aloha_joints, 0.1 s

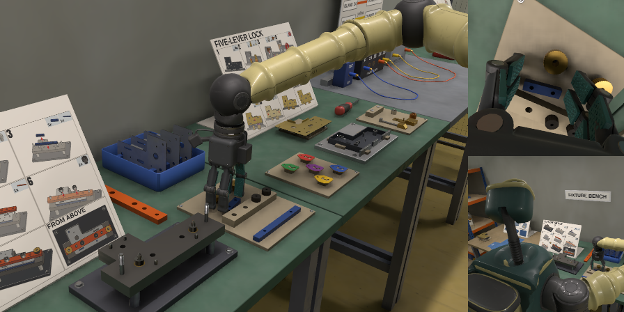R joints 93 40 73 105 89 75 -123, 722 -130 31, 0 0 -100, 13 -99 0, 68. Torso joints 629. Camera 186 718 594, 47 -77 -42, -84 -54 5
[1.631, 0.704, 1.268, 1.832, 1.546, 1.302, -2.151, 0.61, 0.629]

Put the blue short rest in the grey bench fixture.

[1.627, 0.705, 1.265, 1.832, 1.540, 1.296, -2.150, 0.61, 0.629]
